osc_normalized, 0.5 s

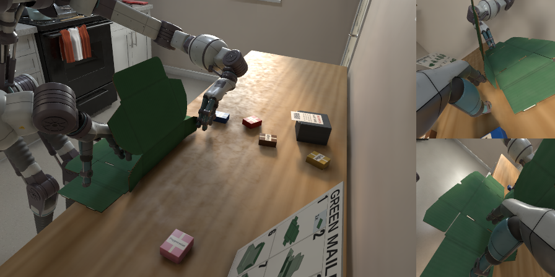R 608 -262 900, 11 -2 -99, 8 100 -1, 119, tips 21 -14 152, 30 129 154, 6 131 154. L 747 156 883, -2 -27 -96, 4 96 -27, 63, tips 21 -45 153, 33 -127 155, 6 -130 155. Base. Camera 1086 -780 1416, -29 80 -52, 92 38 7

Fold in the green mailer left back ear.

[0.027, 0.428, -0.081, 0.025, -0.091, -0.004, -1.00, 0.000, 0.000, 0.000, 0.000, 0.000, 0.000, 0.000, 0.000, 0.000, -0.001, -0.002, -0.015, 0.016, 0.001, -0.004, -0.05, 0.000, 0.000, 0.000, 0.000, 0.000, 0.000, 0.000, 0.000, 0.000, 0.000, 0.000, 0.000]
